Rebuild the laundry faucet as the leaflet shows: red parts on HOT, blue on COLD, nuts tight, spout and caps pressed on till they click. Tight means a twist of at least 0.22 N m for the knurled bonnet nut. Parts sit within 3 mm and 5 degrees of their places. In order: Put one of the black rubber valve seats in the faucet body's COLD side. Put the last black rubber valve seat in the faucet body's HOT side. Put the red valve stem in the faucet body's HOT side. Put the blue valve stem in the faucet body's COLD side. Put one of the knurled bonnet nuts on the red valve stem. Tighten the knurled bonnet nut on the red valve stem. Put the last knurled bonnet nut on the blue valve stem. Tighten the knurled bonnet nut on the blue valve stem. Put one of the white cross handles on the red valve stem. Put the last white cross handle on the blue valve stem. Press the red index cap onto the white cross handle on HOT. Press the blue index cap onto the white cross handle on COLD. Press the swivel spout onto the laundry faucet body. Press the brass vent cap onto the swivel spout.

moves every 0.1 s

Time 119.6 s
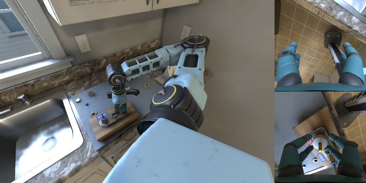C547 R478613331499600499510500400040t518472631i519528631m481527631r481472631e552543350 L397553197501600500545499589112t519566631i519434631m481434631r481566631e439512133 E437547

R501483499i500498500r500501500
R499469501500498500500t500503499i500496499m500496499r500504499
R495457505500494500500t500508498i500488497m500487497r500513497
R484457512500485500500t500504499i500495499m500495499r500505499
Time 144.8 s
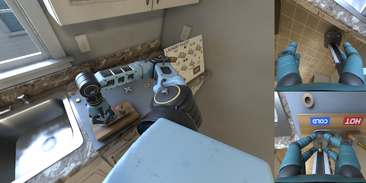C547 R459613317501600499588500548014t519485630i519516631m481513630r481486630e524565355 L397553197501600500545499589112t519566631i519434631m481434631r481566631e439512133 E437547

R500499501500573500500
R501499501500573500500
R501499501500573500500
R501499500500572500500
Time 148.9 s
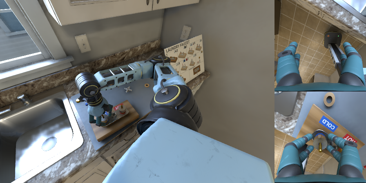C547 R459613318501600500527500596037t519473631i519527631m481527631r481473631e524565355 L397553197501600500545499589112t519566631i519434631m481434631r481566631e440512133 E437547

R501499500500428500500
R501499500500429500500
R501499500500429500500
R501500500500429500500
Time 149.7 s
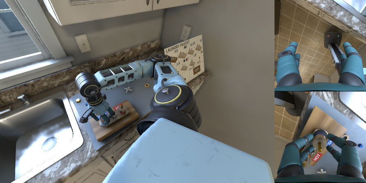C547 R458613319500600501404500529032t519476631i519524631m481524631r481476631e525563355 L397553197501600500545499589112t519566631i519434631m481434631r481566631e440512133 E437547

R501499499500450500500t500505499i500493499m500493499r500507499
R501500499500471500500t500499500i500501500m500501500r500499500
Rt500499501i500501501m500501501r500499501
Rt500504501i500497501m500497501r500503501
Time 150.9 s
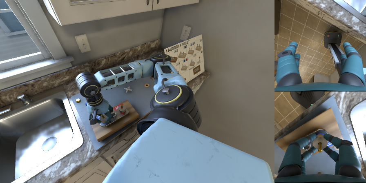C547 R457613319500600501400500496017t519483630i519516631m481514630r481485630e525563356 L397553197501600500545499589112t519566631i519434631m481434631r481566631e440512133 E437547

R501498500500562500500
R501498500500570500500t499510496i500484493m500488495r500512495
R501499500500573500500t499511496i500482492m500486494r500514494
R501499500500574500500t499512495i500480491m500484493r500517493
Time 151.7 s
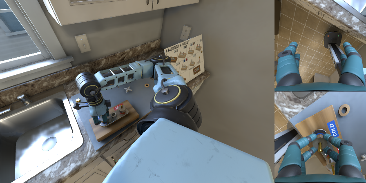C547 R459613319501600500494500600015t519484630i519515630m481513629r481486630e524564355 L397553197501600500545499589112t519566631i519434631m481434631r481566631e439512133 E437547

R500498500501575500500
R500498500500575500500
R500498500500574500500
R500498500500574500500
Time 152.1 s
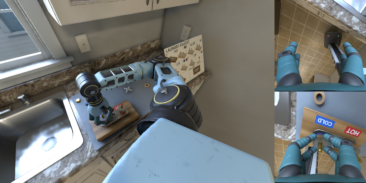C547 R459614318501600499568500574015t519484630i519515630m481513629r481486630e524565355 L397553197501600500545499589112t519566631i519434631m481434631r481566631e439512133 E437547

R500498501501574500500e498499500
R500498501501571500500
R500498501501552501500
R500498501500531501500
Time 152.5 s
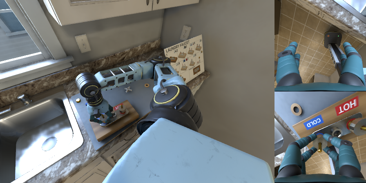C547 R459614317501600499599500513015t519484630i519515630m481514629r481486630e524565355 L397553197501600500545499589112t519566631i519434631m481434631r481566631e439512133 E437547

hold
hold
hold
R500498501501500500500
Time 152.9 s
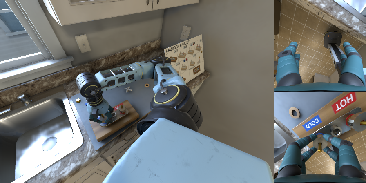C547 R459614317500600499600500506015t519484630i519515630m481514629r481486630e525565355 L397553197501600500545499589112t519566631i519434631m481434631r481566631e439512133 E437547

hold
hold
R500498501500508500500
R500498501500516500500
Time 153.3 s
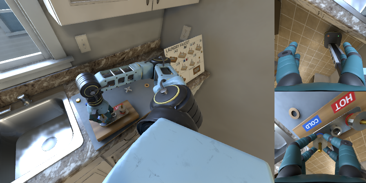C547 R459614317500600499600500502015t519484630i519515630m481514629r481486630e524565355 L397553197501600500545499589112t519566631i519434631m481434631r481566631e439512133 E437547

R500498501500523500500
R500498501501526500500
R500498501501527500500
R500498501500527500500
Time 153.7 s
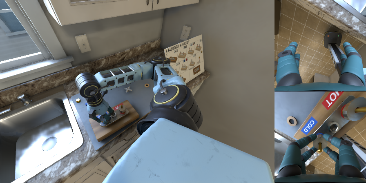C547 R458614317500600499597499474015t519484630i519515630m481514629r481486630e524566355 L397553197501600500545499589112t519566631i519434631m481434631r481566631e439512133 E437547

R500498501500527501500
R501498501500527501500
R501498501501528500500
R501498501500528500500
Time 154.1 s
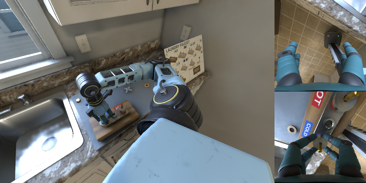C547 R458614317500600499587500450015t519484630i519515630m481514629r481486630e525566355 L397553197501600500545499589112t519566631i519434631m481434631r481566631e440512133 E437547

R501498501500528500500
R501498501500527500500
R501498501501527500500
R501498501501527500500t500511496m500483492r500517492
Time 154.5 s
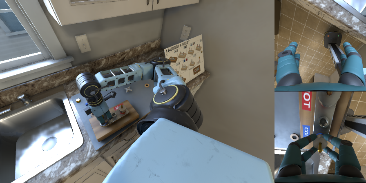C547 R458614317500600499566500425015t519484630i519515630m481514630r481487630e525567355 L397553197501600500545499589112t519566631i519434631m481434631r481566631e440512133 E437547

R501498501500528500500
R501498501500528500500
R501498501500528500500
R501498501500527500500
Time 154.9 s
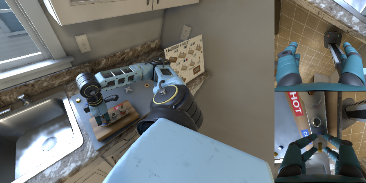C547 R457614317499600499541500409014t519485629i519515630m481513629r481487630e525567355 L397553197501600500545499589112t519566631i519434631m481434631r481566631e440512133 E437547

R501498501500523500500
R501500500500499500500
hold
Rm500484493r500514493
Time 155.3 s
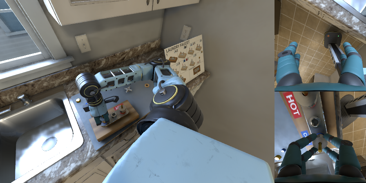C547 R457614317500600499537499407015t520485629i519516630m481512629r481488629e525568354 L397553197501600500545499589112t519566631i519434631m481434631r481566631e440512133 E437547

hold
hold
R502499500500504500500
R502499500500509500500i500479490r500516492
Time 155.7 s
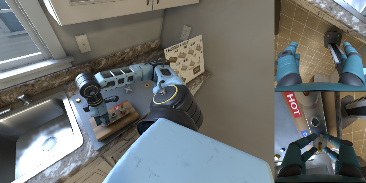C547 R457614317500600499538499407015t520485629i519516630m481512629r481487629e524568355 L397553197501600500545499589112t519566631i519434631m481434631r481566631e440512133 E437547

R502499500500513500500t499513494i500476488m500482491r500520490
R502499500500513500500t499516492i500472485m500478488r500523487
R502499500500510501500t499518491i500470483m500475486r500526485
Rt499519491i500469482m500474484r500526484
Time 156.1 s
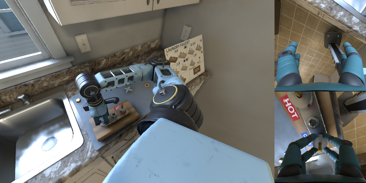C547 R457614317499600499526499403014t520485629i519515630m481512629r481488629e525568354 L397553197501600500545499589112t519566631i519434631m481434631r481566631e440512133 E437547

hold
R502499500500503500500
hold
hold
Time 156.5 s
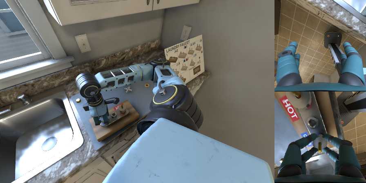C547 R457614317499600499524499403014t520485629i519515630m481511629r481488629e525568354 L397553197501600500545499589112t519566631i519434631m481434631r481566631e440512133 E437547

Rt499514494i500476488m500480490r500520489
Rt500505498i500491497m500493497r500507497
Rt500499500i500501500m500501500r500499500
Rt500497500i500503500m500503500r500497500
Rt500496500i500505500m500504500r500495500
Rt499491501i500509500m500511501r500488501
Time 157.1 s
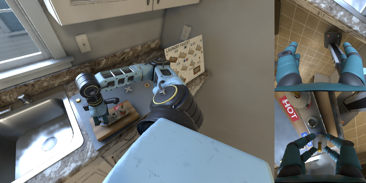C547 R457614317499600499523499403023t520480629i519520630m481516629r481484629e525568354 L397553197501600500545499589112t519566631i519434631m481434631r481566631e440512133 E437547

Rt499490501i500510500m500511501r500485501
Rt499494501i500506500m500509501r500487501
R501498500t499499501i500502501r500495501
R501487499m500502501r500500501
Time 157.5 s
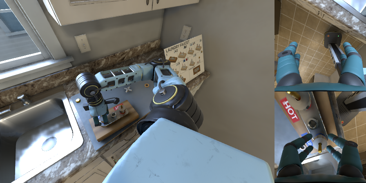C547 R457613317499600499523499403038t519473631i519527631m481526630r481472631e524568354 L397553197501600500545499589112t519566631i519434631m481434631r481566631e440512133 E437547

R502474500t500503501i500498501m500499501r500504501
R504460506500499500500t500506499i500491498m500491499r500509499
R508455516t500502500i500498500m500499500r500502500
R515465538500497500500
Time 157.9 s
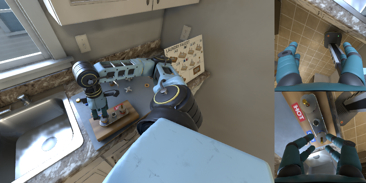C547 R458604319499600499523500403029t519477631i519522630m481522630r481477631e525564355 L397553197501600500545499589112t519566631i519434631m481434631r481566631e440512133 E437547

R522480560500495500500
R527497578500494500500t500499500
R529506587501494500500
R530512590501494500500
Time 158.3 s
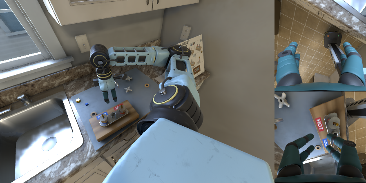C547 R466601343499600498530499404032t519476631i519524631m481524631r481476631e540553354 L397553197501600500545499589112t519566631i519434631m481434631r481566631e439512133 E437547

R531513590501493500500
R531515588502493500500
R530516584502493500500
R525523570502494500500
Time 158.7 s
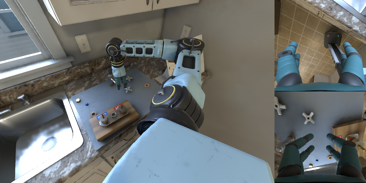C547 R474605370499600498537498407032t519476631i519524631m481525631r481476631e549546352 L397553197501600500545499589112t519566631i519434631m481434631r481566631e439512133 E437547

R519530553502495500500
R512538532
R506543516
R503542505
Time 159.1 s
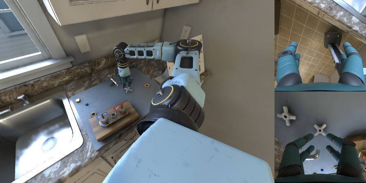C547 R478615381499600498540499408032t519476631i519524631m481525631r481475631e548547352 L397553197501600500545499589112t519566631i519434631m481434631r481566631e439512133 E437547

R501538499
R500526497
hold
hold
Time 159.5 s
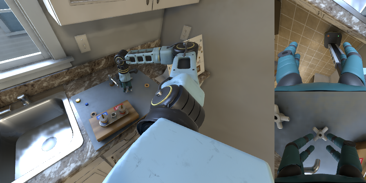C547 R478625381499600499540500408032t519476631i519524631m481525631r481475631e547550352 L397553197501600500545499589112t519566631i519434631m481434631r481566631e439512133 E437547

hold
hold
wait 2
R500504499
R500508498
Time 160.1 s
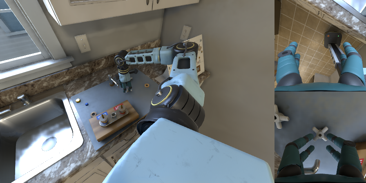C547 R478625381499600500540500408032t519476631i519524631m481525631r481475631e547550352 L397553197501600500545499589112t519566631i519434631m481434631r481566631e439512133 E437547

R500512498
R501513499
R501509499
hold
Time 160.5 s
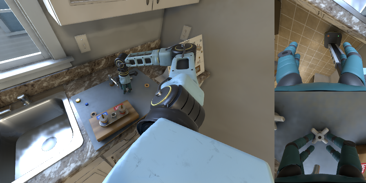C547 R478629380499600499540500408032t519476631i519524631m481525631r481475631e546551352 L397553197501600500545499589112t519566631i519434631m481434631r481566631e439512133 E437547

hold
Rt500506500i500494500m500495500r500506500
Rt500511500i500489500m500489500r500512500
Rt500504500i500497500m500497500r500503500
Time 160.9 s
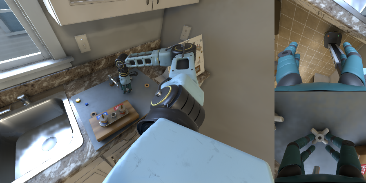C547 R478630380499600500540500408027t519479631i519522631m481522631r481478631e546551353 L397553197501600500545499589112t519566631i519434631m481434631r481566631e439512133 E437547

Rt500504498i500492497m500493498r500507498
Rt500508496i500485494m500488495r500512495
Rt500513495i500480492m500482493r500519492
Rr500514494
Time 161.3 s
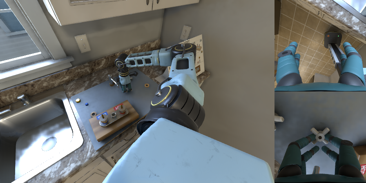C547 R478630380499600500540500408017t519483630i519516630m481508627r481493627e546551352 L397553197501600500545499589112t519566631i519434631m481434631r481566631e439512133 E437547

Rt500512496
Ri500481492
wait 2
R500488499
R500476499
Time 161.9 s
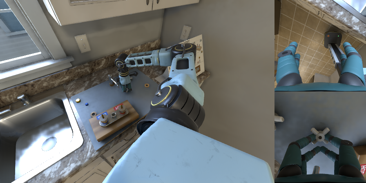C547 R478629380499600499540500408016t519484630i519516630m481506626r481494626e546551352 L397553197501600500545499589112t519566631i519434631m481434631r481566631e439512133 E437547

R500461499
R499452495
R498450481500506500500
R496454463500512500500
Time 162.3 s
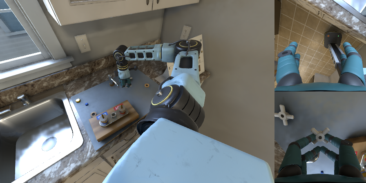C547 R477616379499600500539500408016t519484630i519516630m481506626r481494626e549547352 L397553197501600500545500589112t519566631i519434631m481434631r481566631e439512133 E437547

R495460443500520500500
R496466428499525500500
R497470419499528500500e508492495
R497473417499530500500
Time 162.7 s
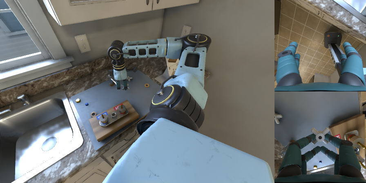C547 R476604360499600501516501401016t519484630i519516630m481506626r481494626e552541350 L397553197501600500545500589112t519566631i519434631m481434631r481566631e439512133 E437547

R497475421499529500500
R496479429498526500500
R497491446498520500500
R498503463498513500500
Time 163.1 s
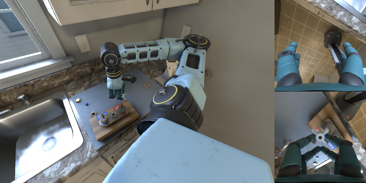C547 R474598338499600501487501401016t519484630i519516630m481506626r481494626e551543351 L397553197501600500545499589112t519566631i519434631m481434631r481566631e439512133 E437547

R499508479
hold
hold
R501500498499501500500
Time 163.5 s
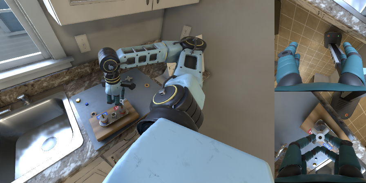C547 R474600333499600500482500402016t519484630i519516630m481506626r481494626e550545351 L397553197501600500545499589112t519566631i519434631m481434631r481566631e439512133 E437547

hold
hold
R501500499
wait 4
R501500499
R501501499500499500500
